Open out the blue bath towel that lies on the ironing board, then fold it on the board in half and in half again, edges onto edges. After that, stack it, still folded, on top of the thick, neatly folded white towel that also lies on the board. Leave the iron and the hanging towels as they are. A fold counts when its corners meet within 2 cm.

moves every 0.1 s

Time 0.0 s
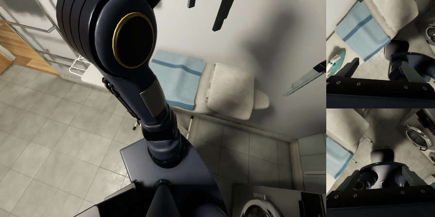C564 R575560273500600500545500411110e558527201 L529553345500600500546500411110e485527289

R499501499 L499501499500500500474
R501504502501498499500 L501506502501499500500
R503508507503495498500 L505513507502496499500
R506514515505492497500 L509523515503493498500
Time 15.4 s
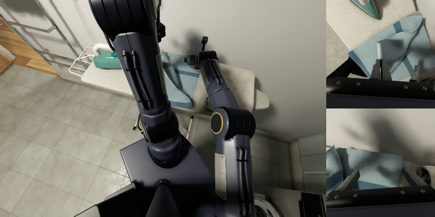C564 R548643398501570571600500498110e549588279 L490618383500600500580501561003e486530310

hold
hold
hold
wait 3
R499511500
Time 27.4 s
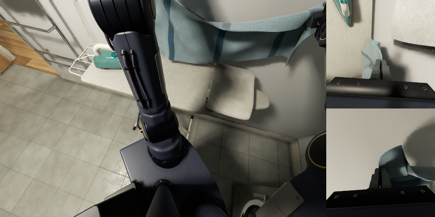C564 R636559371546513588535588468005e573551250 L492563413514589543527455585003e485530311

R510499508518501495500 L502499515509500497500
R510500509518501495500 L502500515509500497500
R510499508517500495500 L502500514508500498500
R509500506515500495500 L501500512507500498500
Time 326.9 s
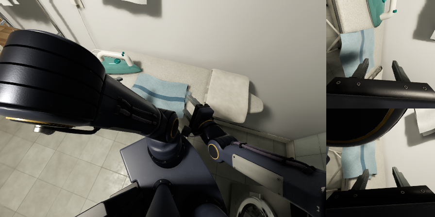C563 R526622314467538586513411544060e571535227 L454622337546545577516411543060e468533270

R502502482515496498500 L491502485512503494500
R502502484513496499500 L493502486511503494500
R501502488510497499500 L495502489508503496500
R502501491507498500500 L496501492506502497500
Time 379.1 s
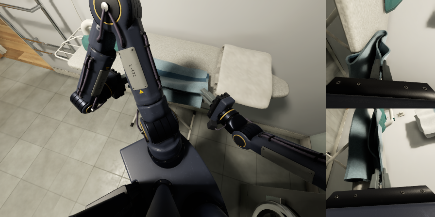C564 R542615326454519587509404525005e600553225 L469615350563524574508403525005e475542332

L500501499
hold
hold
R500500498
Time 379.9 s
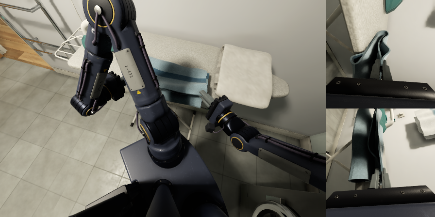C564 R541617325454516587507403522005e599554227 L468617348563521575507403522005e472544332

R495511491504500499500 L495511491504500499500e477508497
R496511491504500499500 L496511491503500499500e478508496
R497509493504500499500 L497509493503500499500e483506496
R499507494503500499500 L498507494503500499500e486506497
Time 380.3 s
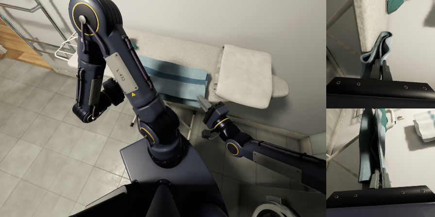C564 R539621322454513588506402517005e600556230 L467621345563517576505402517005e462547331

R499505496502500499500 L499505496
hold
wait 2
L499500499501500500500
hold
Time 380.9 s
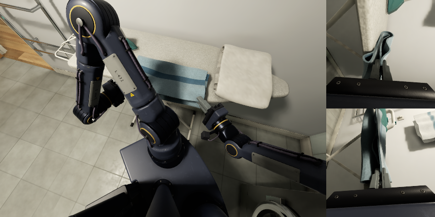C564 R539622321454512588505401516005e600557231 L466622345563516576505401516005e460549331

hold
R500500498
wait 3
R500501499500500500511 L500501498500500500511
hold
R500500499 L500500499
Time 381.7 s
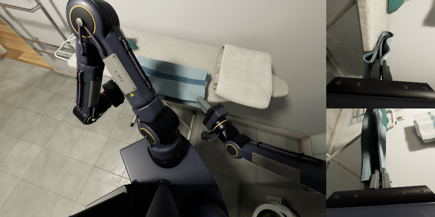C564 R539622321454512588505402517005e600557231 L467622345563516576505402517005e460549331

hold
hold
hold
hold
hold
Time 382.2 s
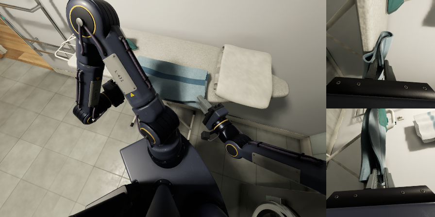C564 R539622321454512588505402516016e600557231 L467622345563516576505401516016e460549331

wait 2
R499501497 L499501497
R498502493 L498502493e495500496
R497503488 L496503488e491501492
R495504483 L495504483e488502490
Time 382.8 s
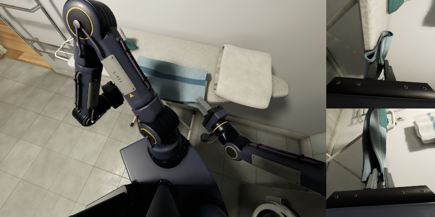C564 R538622319454512588505401516016e600557230 L466622343563516576505401516016e458549330

R494504482 L495504481e487502489
R495504483 L495504482e488502490
R496504485 L495504486e490502492
R497503489 L497503490e493501494
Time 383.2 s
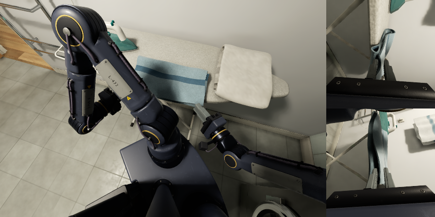C564 R536624312454512588505401516016e600556230 L463624335563516576505401516016e452551326

R498502493 L498502493e496500496
Le499500498
hold
hold
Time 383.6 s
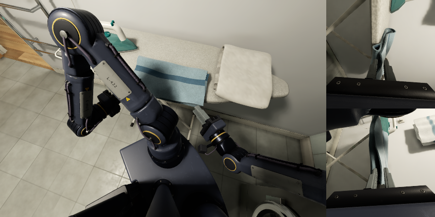C564 R535624310454512588505402516016e600556230 L463624334563516576505401516016e451551325

R498502498500502500540 L500502498500497501540
R496503497500506499540 L500503496500492501540
R494506497499510499540 L500505495500488502540e497502499
R494508497498512498540 L500506495500485503540e495505501
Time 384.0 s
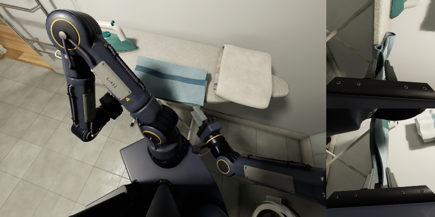C564 R534625310462513591506402517026e596555234 L463625333555517582505402517020e450552325

R496509498498512498540 L501507496500484503540e494507502
R497509500498511498534 L501508498500486503540e493507502
R499508502498509499500 L502509501499490503500e496505502
R500506503498507499500 L502508502499493502500
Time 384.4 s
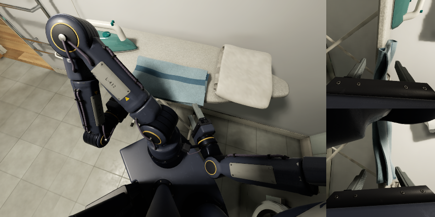C564 R533629310478517596506402519074e589554243 L463629333535520592506402519074e446555325

R501504502 L502505501
R500502500 L501502500500499500500
hold
hold
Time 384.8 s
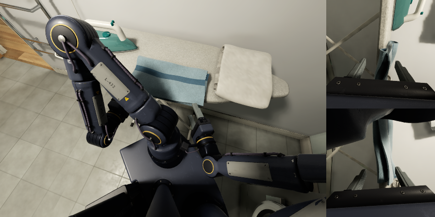C564 R533629311480518596506402520074e587555245 L464629333533520592506402519074e446556326

R501500503500500500490 L502500503500500500490
R502500508 L504499507
R504500513 L507497512
R506500517 L509497516
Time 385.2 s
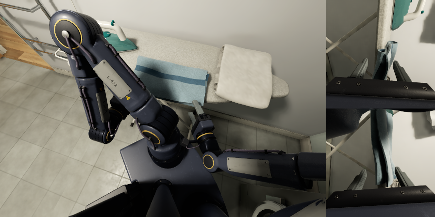C564 R534629315480518596506402520066e587554244 L466628337533520592506402519064e449554327

R506500517 L509498517
R505499515 L507498516
R505500513 L505499514
R504500511 L504499510
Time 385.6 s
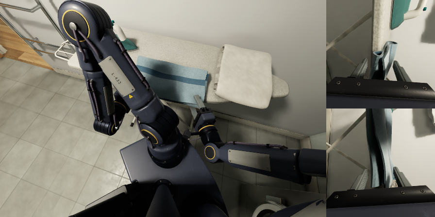C564 R536629322480518596506402520064e587555244 L469628344533520592506402519064e456549329

R503500508 L503500508
R502500505 L502500506
R501501502
hold
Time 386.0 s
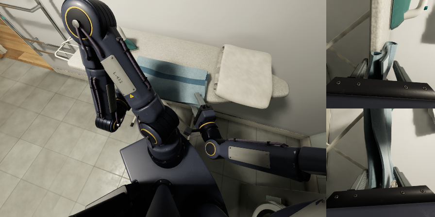C564 R537629324480518596506402520064e588555244 L469627347533520592506402519064e459548329

hold
hold
R500500497501500500480 L500500497500500500480
R499498495 L499499495
R499495495 L499497495
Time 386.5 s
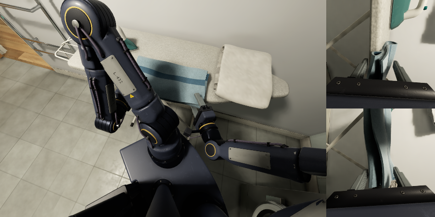C564 R536628323480518596506402519059e588555244 L469627345533520592506402520064e459548329

R498492496 L499495497
R499492497 L500494498
R500492498 L500494500
R501494501 L501494502500500500497
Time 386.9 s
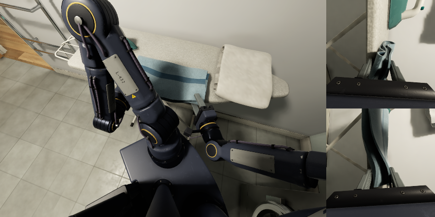C564 R536624322480518596506402519044e587552241 L469624345533520592506402519042e462545327

R501494503 L501495503
R501496503 L501497502
R501498503 L501499502
L501499501
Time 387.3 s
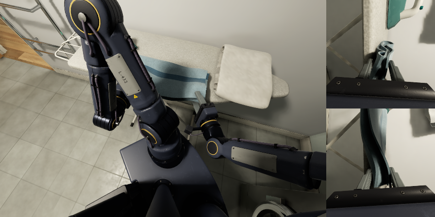C564 R537623324480518596506402519044e586550240 L470623347533521592506402520042e465542326

R501500500
L500501499501500500503
hold
L500501499500500500500
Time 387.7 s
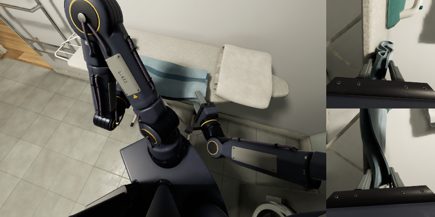C564 R537623324480518596506402519044e586550240 L470623347533520592506402519043e465543326

L500500499
L500500499500500500497
hold
hold
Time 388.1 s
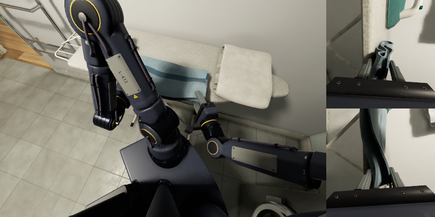C564 R537623324480518596506402519044e586550240 L470622347533520592506402519045e466542326

L500501499500500500509
hold
hold
hold
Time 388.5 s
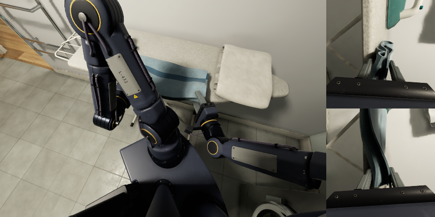C564 R537623324480518596506402519044e586550240 L470623347533521592506402520044e466542326

hold
hold
hold
hold
R500497499500500500514 L500497499500500500514
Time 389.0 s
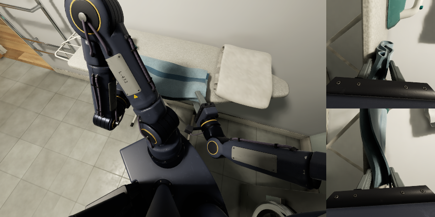C564 R537623324480518596506402519044e586550240 L470622347533521592506402520044e466542326

R500494499 L500494499
R500495497 L500495497
R499499496 L499499495
R498501495 L498501494
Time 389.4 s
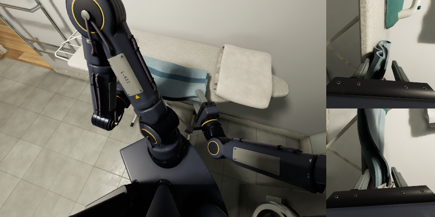C564 R537621324480518596506402519054e586549238 L469621346533521592506402520058e468540324

R498501493 L498501494
R498502492 L498502494
R498502493 L499502494
R498502494 L499502495
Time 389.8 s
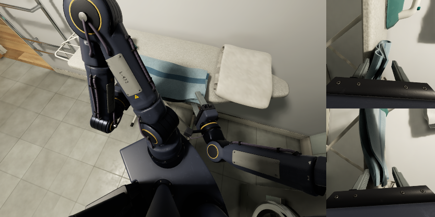C564 R536621321480518596506402519058e585548238 L469621344533521592506402520058e465542325

R498502495 L499502495
R499502496
R500501498
hold
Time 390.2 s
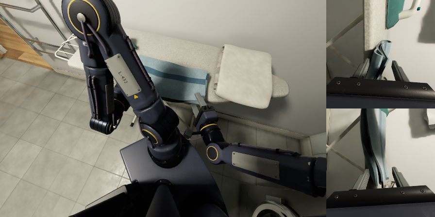C564 R535621320480518596506402519058e585548238 L468621343533521592506402520058e464542325

hold
hold
R500502497 L499502497
R499504494 L499503494
R499505491 L499505492
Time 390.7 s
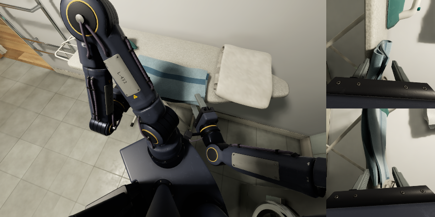C564 R535622318480518596506402519058e585548238 L468622342533521592506402520058e463543325

R498505489 L498505490
R498504487 L497504488
R498502487e502500497 L497502488
R499501488 L498502489
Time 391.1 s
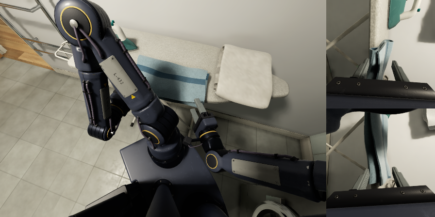C564 R534623314480518596506402519058e586549238 L467623337533521592506402520058e457546325

R499501489 L498501490
R500501491 L497501492
R500501493 L498501494
hold
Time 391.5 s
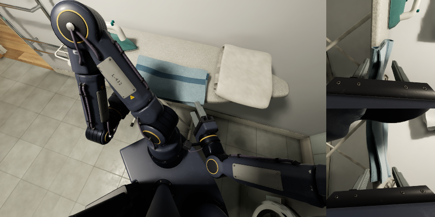C564 R534623310480518596506402519058e586548237 L466623335533521592506402520058e454548325

L500501498
hold
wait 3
R500501499
R500501499500500500474 L501501499501500500474
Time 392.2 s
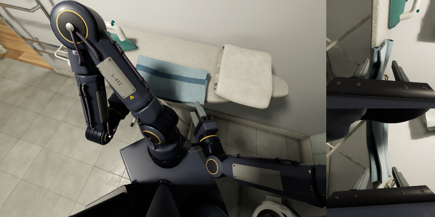C564 R534623310480518596506402519058e586548237 L466623334533521592506402520058e454548325

R500502499 L503502498
R500503500 L504503497
R501501502 L504502499
R502498505 L502499503
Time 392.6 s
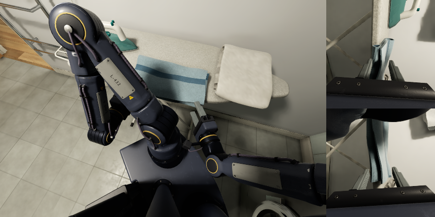C564 R534623311480518596506402519058e586549238 L467624334533520592506402519035e453549325

R503498507 L502498506
R504500508 L503500507
R504501508 L503501507
R503501509 L503501508
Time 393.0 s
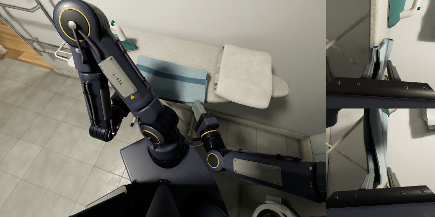C564 R536623315480518596506402519032e586549237 L468623338533520592506402519032e456547326

R503500509 L503500507
R502500507 L503500506
R502500503 L501500503
hold
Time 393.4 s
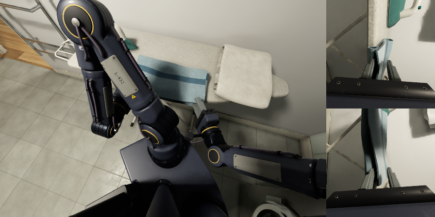C564 R537623318480518596506402519032e587549238 L469623340533520592506402519032e459546326

L500501499
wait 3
R500500502 L501500502
R501499505 L502499505
R502499506 L503499506
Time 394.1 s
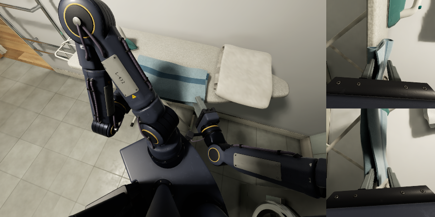C564 R537623319480518596506402519032e587549238 L470623342533520592506402519032e461545326

R503499505 L503499506
R503499505 L502499505
R502499505 L501498505
R501499503 L501498503
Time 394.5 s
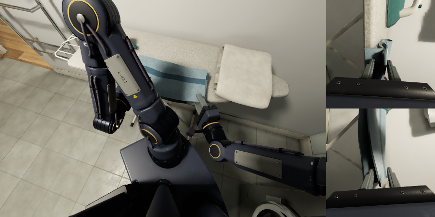C564 R538622321480518596506402519032e587549237 L470622344533520592506402519032e464543326

R500499502 L501499502
hold
hold
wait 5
R501501499500500500468 L500499499500500500490
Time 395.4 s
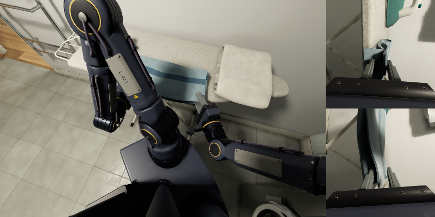C564 R538621322480518596506402519032e587549237 L471622345533520592506402519032e465542325

R501501500 L500498500500500500490
L501498500500500500490
L500498499
hold
